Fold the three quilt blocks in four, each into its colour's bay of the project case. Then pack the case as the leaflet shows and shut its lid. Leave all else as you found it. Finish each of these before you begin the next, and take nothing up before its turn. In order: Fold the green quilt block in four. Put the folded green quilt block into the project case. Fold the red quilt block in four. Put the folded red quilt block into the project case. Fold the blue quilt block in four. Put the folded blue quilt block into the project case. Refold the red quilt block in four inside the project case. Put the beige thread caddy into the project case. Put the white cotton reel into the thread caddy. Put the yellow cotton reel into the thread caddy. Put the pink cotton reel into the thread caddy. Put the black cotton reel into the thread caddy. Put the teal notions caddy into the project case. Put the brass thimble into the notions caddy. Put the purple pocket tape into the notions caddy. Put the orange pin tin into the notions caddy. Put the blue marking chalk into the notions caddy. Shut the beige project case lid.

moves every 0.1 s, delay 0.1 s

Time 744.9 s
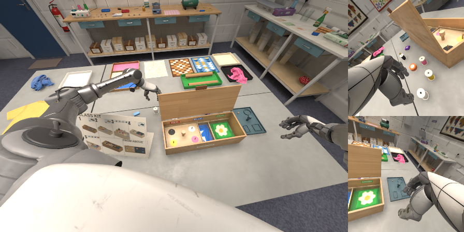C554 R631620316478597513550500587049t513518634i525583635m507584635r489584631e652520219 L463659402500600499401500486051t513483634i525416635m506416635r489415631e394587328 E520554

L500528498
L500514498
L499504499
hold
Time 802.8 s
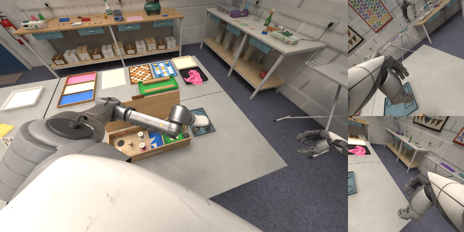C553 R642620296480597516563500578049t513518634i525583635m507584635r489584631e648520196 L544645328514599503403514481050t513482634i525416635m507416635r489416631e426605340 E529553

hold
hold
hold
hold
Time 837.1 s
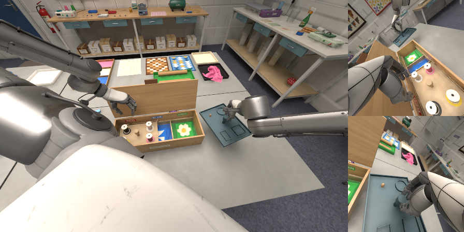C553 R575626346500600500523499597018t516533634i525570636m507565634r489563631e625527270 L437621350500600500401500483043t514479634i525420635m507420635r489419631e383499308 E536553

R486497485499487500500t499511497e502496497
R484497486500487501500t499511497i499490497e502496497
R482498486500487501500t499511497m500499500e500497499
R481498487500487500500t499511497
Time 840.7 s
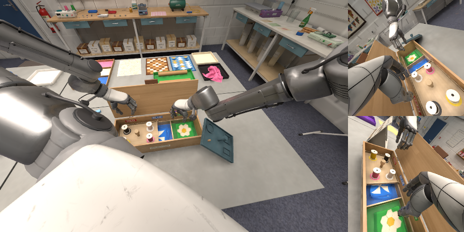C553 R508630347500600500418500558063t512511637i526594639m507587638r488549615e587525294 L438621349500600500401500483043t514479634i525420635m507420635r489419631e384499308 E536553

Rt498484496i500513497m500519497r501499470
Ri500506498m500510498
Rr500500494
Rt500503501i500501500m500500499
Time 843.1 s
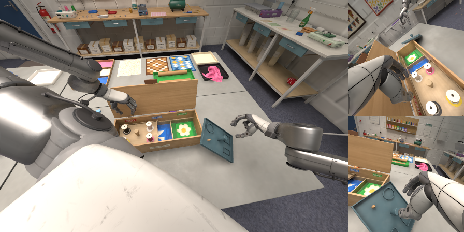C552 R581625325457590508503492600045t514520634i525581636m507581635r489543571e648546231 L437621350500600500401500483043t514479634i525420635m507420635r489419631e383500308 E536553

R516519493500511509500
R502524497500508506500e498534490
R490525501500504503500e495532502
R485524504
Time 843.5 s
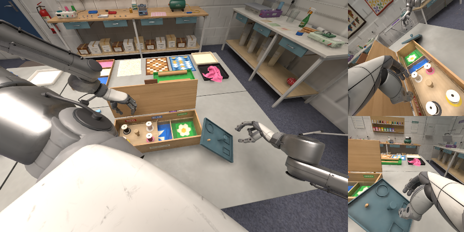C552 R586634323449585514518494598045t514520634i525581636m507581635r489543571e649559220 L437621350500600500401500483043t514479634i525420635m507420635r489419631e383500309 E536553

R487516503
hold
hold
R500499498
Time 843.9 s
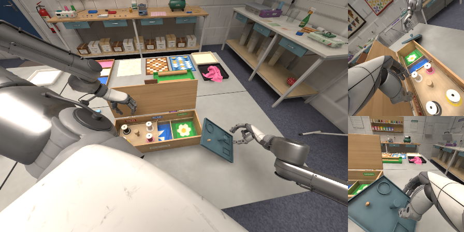C553 R582640324449585515518494598045t514520634i525581636m507581635r489543571e647568221 L437621350500600500401500483043t514479634i525420635m507420635r489419631e383500308 E536553

hold
R498502500
R494504501
R491507501
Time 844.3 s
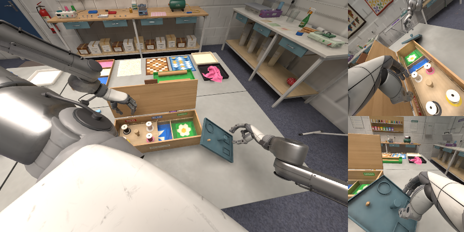C552 R582641325449585515518494598045t514520634i525581636m507581635r489543571e647569222 L437621350500600500401500483043t514479634i525420635m507420635r489419631e383500308 E536553

R490510501
R490512501
R490512502
R491512502
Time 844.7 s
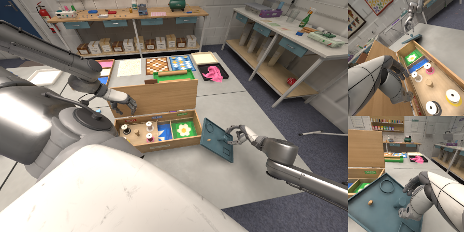C553 R577645326449585514518494598045t514520634i525581636m507581635r489543571e645574224 L437621350500600500401500483043t514479634i525420635m507420635r489419631e383500308 E536553

R491512501
R492513500
R492514501
R494513500
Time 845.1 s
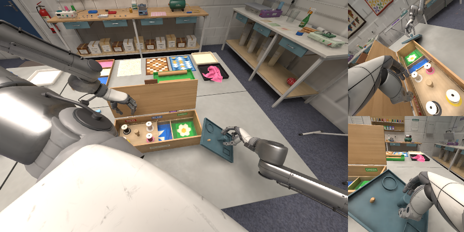C553 R573651327449585514518494598045t514520634i525581636m507581635r489543571e643581225 L437621350500600500401500483043t514479634i525420635m507420635r489419631e383500308 E536553

R496510500
R498505499
hold
hold
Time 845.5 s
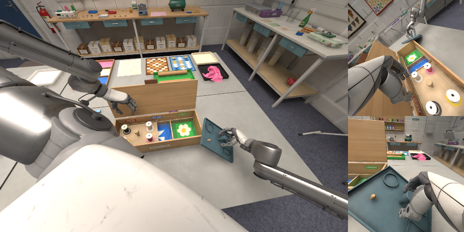C553 R572655327449585515518494598045t514520634i525581636m507581635r489543571e641585226 L437621350500600500401500483043t514479634i525420635m507420635r489419631e383500308 E536553

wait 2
Rt500503500i500497500m500497500
Rt501506500i500493500m500494500
Rt501509500i500490500m500491500
Rt502510500i500490500m500490500
Rt502510500i500490500m500489500
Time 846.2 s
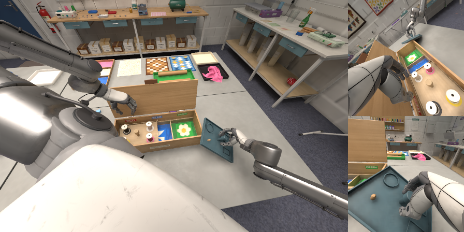C553 R572655327449585515518494598033t514526634i525575636m507575635r489543571e641585226 L437621350500600500401500483043t514479634i525420635m507420635r489419631e383500308 E536553

Rt502510500i500494500m500489500
Rt501508501i500494500m500495500
Rt500502501i500495500m500500499
Rt500506497i500495498m500495497r500500499
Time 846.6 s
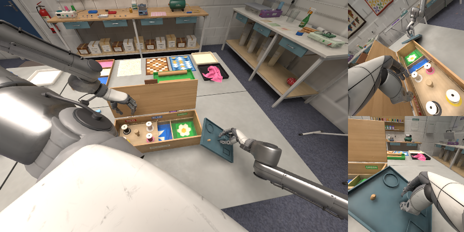C553 R572655327449585515518494598013t516536635i525565636m507564636r489543571e641585226 L437621350500600500401500483043t514479634i525420635m507420635r489419631e383500308 E536553

Rt501515493i499492496m499491496r500500497
Rt501515494i499495497
Rt501516494i499495498m500492497r500500497
Rt501515495m500492497r500500497
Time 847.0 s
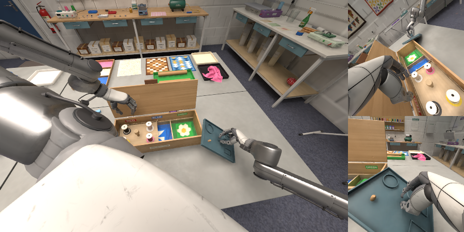C553 R572655327449585515518494598008t517538633i526562634m506563634r489543569e640586226 L437621350500600500401500483043t514479634i525420635m507420635r489419631e383500308 E536553

Rt501515494i498494498m500491496r500500497
Rt501515494r500500497
Rt501515495r500501497
Rt500515495r500501497
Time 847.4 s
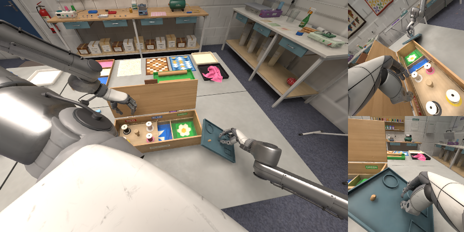C553 R572655327449585515518494598007t517539633i525562634m507563634r489543565e640586226 L437621350500600500401500483043t514479634i525420635m507420635r489419631e383500308 E536553

Rt500515495r500501497
Rt500515495
Rt500515495r500501498
Rt500515495r500502499
Rt500515494
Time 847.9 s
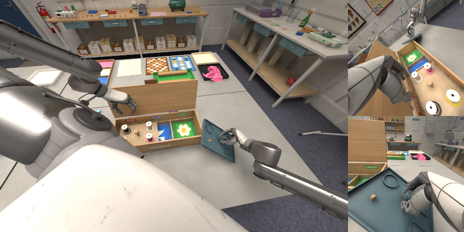C553 R572655327449585515518494598008t517539633i525562634m507563634r489546561e640586226 L437621350500600500401500483043t514479634i525420635m507420635r489419631e383500308 E536553

Rt500515494i499494498
Rt500515495
Rt500515495
R503498498t500515495
R507495497500500499500t500515495
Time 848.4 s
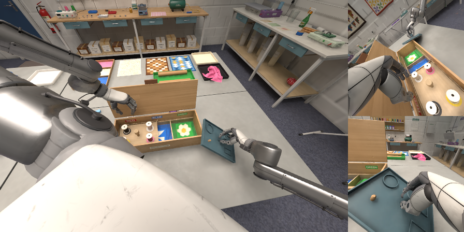C553 R572655327449585515518494598008t517539633i525562634m507563634r489547560e640586226 L437621350500600500401500483043t514479634i525420635m507420635r489419631e383500308 E536553

R512492495500500497500t500515495
R517490493499499496500t499515495e509478500
R518490492499499495500t500516494i499493498m499490496e509476500
R517493493499499494500t500519493i499492498m499489496e507479501
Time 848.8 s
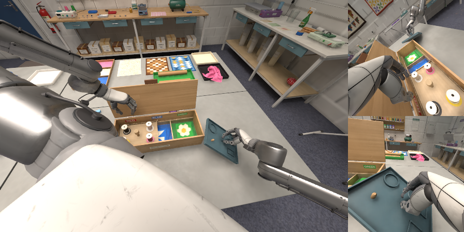C553 R576652326452587514517494598007t517539633i525562634m507563634r489547560e643580225 L437621350500600500401500483043t514479634i525420635m507420635r489419631e383499308 E536553

R514497494499499493500t500522492i498491497m499488495e505483502
R513499495499499493500t500522491i498491497m500487494e503486504
R511500495499498492500t500522491i498490496m500485493e502488505
R510502496499498491500t500522491e502489506
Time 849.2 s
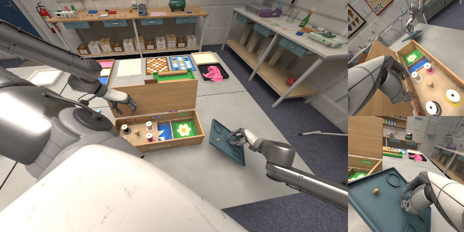C553 R583651323460591512516493599005t517541633i525561635m506563635r489547560e645573225 L437621350500600500401500483043t514479634i525420635m507420635r489419631e383499308 E536553

R508503495499499491500t500522491e501491507
R506503495499499491500t500522491
R505503496499499491500t499522491
R504505496499499492500t499521491i498491497
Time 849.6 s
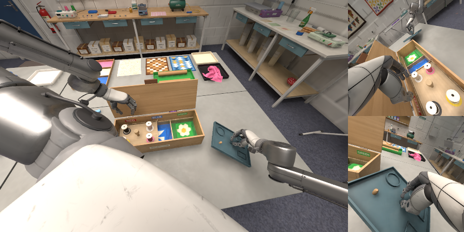C553 R587653322473596510513493599005t517540633i525560634m506563635r489547560e646569227 L437621350500600500401500483043t514479634i525420635m507420635r489419631e383499308 E536553

R503506497499498492500t499521491
R502507497499498491500t499521492
R502509496499499491500t499520492
R502510496499499491500t499520492i498492497m500486493
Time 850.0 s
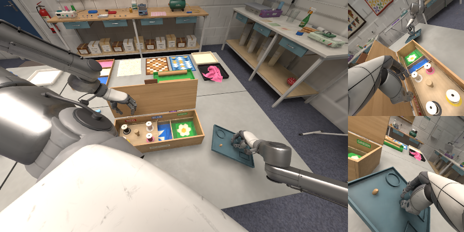C553 R589656321485599508509493599005t517540633i526560635m506563635r489547560e645569230 L437621350500600500401500483043t514479634i525420635m507420635r489419631e383499308 E536553

R501510497499499492500t498519492
R500508498499499494500t498518493
R499506498500499495500t498518493i498493497e497501508
R499502498t498518493
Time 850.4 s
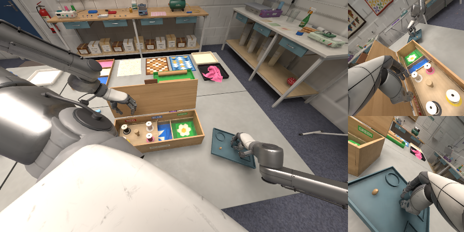C553 R590661320496600506507494600005t517540633i525560635m507563635r489547560e644571234 L437621350500600500401500483043t514479634i525420635m507420635r489419631e383499308 E536553

Rt498518493
Rt498519492
Rt498520492i499492497
Rt498520492m499485493
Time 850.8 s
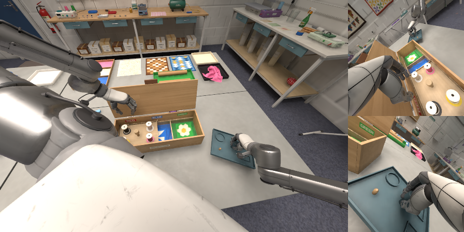C553 R590662320499600507507493600005t517540633i525560634m507563635r489547560e643571235 L437621350500600500401500483043t514479634i525420635m507420635r489419631e383500308 E536553

Rt498521491i498492497
Rt498521491
Rt498520492m499485492
Rt498520492
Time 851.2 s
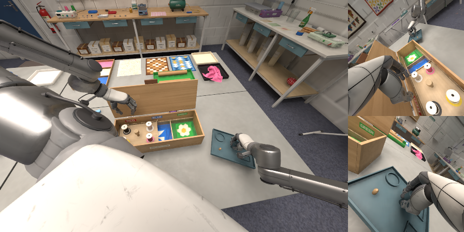C553 R590662320498600507507493600005t517540633i525560634m507563636r489547560e643571235 L437621350500600500401500483043t514479634i525420635m507420635r489419631e383499308 E536553

Rt498520492
Rt497520492
Rt497519492
Rt497519492
Rt497519492
Rt497520492
Rt497521492
Rt497521492m499484492
Rt497521492
Rt497520492
Rt497520492m499485492
Rt497520492i499493498
Rt497520492
Rt496519492
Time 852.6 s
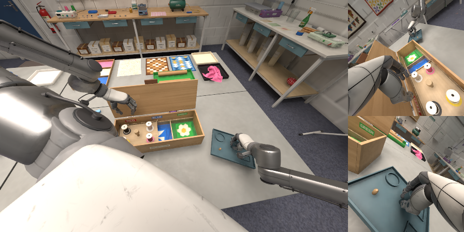C553 R590662320498600507507493600005t517540633i526560635m507563635r489547560e643571235 L437621350500600500401500483043t514479634i525420635m507420635r489419631e383500308 E536553

Rt496519493i498494498
Rt496518493
Rt496517494m499486493
Rt496517494
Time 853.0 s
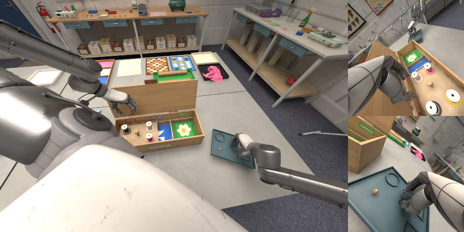C553 R590662320498600507507493600005t517540633i526560635m507563635r489547560e643571235 L437621350500600500401500483043t514479634i525420635m507420635r489419631e383500308 E536553

Rt496517494i499495498
Rt496517494
Rt496517494
Rt496517493
Rt496517493
Rt496517493i498495498
Rt496519493i498494498m499485492
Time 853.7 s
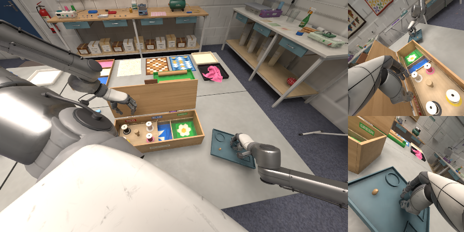C553 R590662320498600507507493600005t517540633i526560635m506563635r489547560e643571235 L437621350500600500401500483043t514479634i525420635m507420635r489419631e383500308 E536553

Rt496520492i498493497
Rt496520492m500484491
Rt496520492
Rt496521491
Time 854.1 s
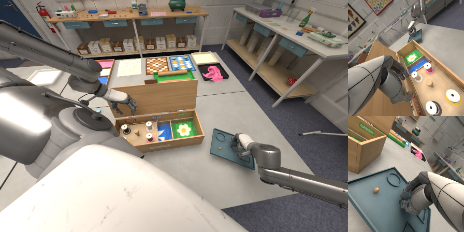C553 R590662320498600507507493600005t517540633i525560634m506562635r489547560e643571235 L437621350500600500401500483043t514479634i525420635m507420635r489419631e383500308 E536553

Rt496521492m498485493
Rt496521491i498494498
Rt496521492m498484492
Rt495520492m499484491
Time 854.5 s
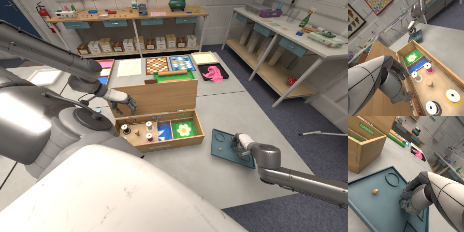C553 R590662320498600507507493600005t517540633i525560634m506563635r489547560e643571235 L437621350500600500401500483043t514479634i525420635m507420635r489419631e383500308 E536553

Rt495519492
Rt495519492
R500497498t495520492
R500493497501499498500t495521491i499492497m500484491
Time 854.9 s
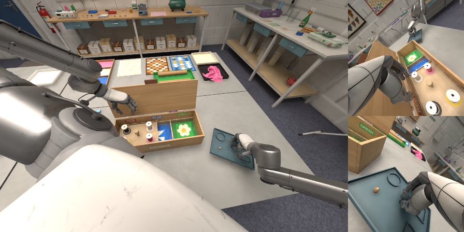C553 R590662320498600507507493600005t517540633i525560635m505562635r489547560e643571235 L437621350500600500401500483043t514479634i525420635m507420635r489419631e383500308 E536553

R499488497501498496500t495521491
R498484497502498494500t495521491
R497481497502497493500t495521492m501483491
R497479497502497493500t494521492
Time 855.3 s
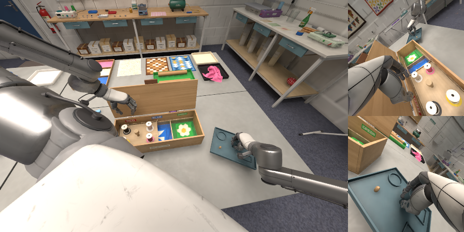C553 R590658319504600509504491600004t517541633i526560634m505562635r489547560e644568235 L437621350500600500401500483043t514479634i525420635m507420635r489419631e383500308 E536553

R497478498502497494500t494521491m499484491e501483507
R497476499501496496500t494520492i498493498m497487494
R497473501500496498500t494519492i498494498m498487493
R496470501500496500500t494518493
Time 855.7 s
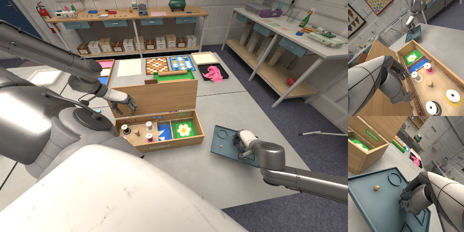C553 R589649319512599512498489599005t517540633i526561635m506561634r489547560e644562237 L437621350500600500401500483043t514479634i525420635m507420635r489419631e383500308 E536553

R495469502500496500500t494517493
R494471503500496500500t494517494i498494498m498488494e500475506
R493475504500496500500t494517494m498489494e499478507
R492482504500496500500t494517494e498483508
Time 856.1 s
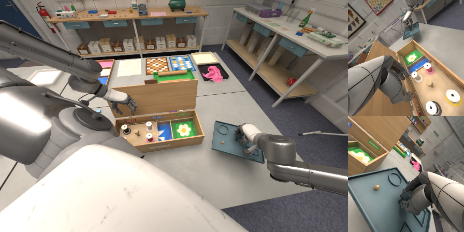C553 R587637321511599512492489599006t517539633i526561635m508561635r489547560e645552238 L437621350500600500401500483043t514479634i525420635m507420635r489419631e383500308 E536553

R491488504500497500500t494517494m499488494
R488492504500497500500t493517493
R486495504500496500500t493518493
R483496505500496500500t493518493i498493497
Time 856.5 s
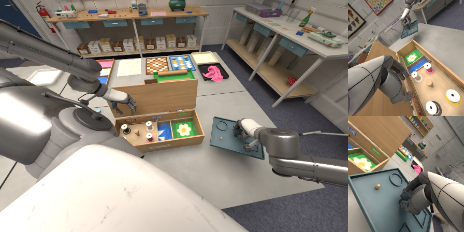C553 R582631323511599513487489599005t517539633i526561635m506561634r489547560e644546241 L437621350500600500401500483043t514479634i525420635m507420635r489419631e383499308 E536553

R480496506500496501500t493518493m500488493
R477496506500496501500t493518492e491500520
R475497506501497500500t494520492i498492497e489500522
R474497506501497500500t494521491i498491497m499487493
